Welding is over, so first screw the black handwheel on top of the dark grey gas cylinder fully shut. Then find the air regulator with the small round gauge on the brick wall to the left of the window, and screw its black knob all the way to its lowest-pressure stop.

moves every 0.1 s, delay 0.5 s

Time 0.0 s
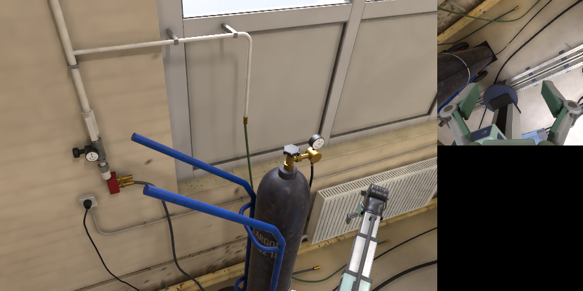C537 R667789484497599511599505488096e659744458

hold
R502496500501498498500
R504490501503495495500
R507482501506490491500
R508476501508487489500
R510472500509484487500
R510469500509482486500
R511467500508481485500
R511466499508480485500
R511465499506480485500
R510464498505479485500
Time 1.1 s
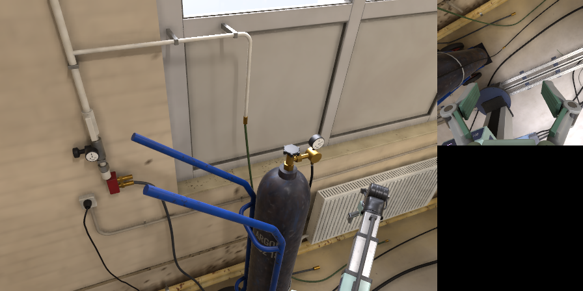C537 R669785484503599516600498496096e657740456

R509464498504479485500
R509463497503478485500
R509463497501478486500
R509462497500478486500
R509463497499478486500
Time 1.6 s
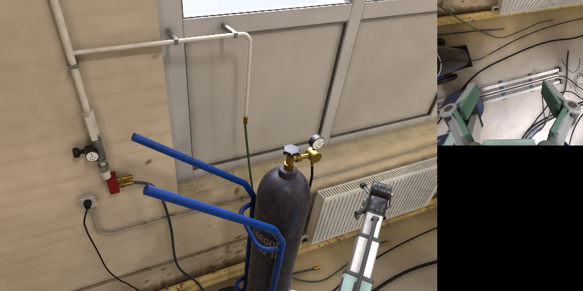C537 R674770484517594530594475523096e654730448

R509463497498478486500
R509463497497478486500
R508463497497478487500
R508463497496478487500
R508464497496478487500
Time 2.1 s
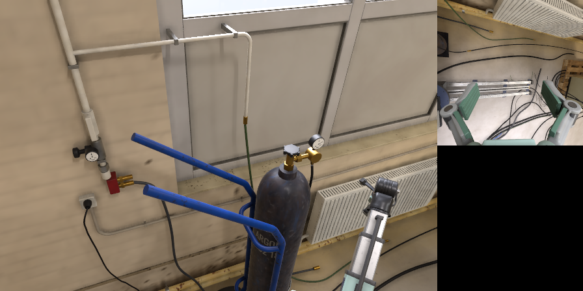C537 R677757483524589538578459546096e653721444

R508464497495478487500
R509465498494478487500
R509467499494479487500
R509471500494480488500
R509476501495483490500
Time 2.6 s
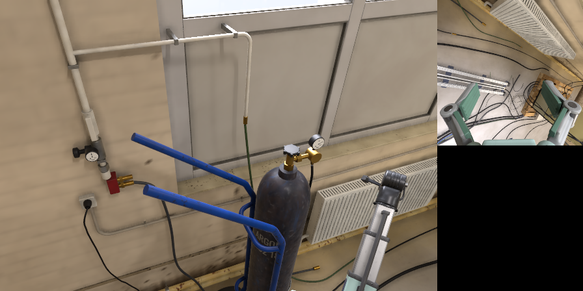C537 R680742482528586544552448568096e655710441

R508481501496486491500
R506487502497490494500
hold
R501497501
hold
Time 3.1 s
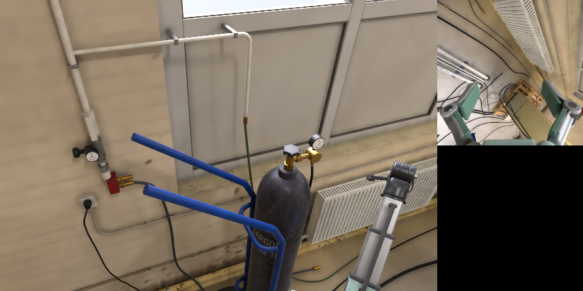C537 R684728481530584546519448583096e657698440

hold
hold
R500498500
R500494500e500494500
R500488500e500488500
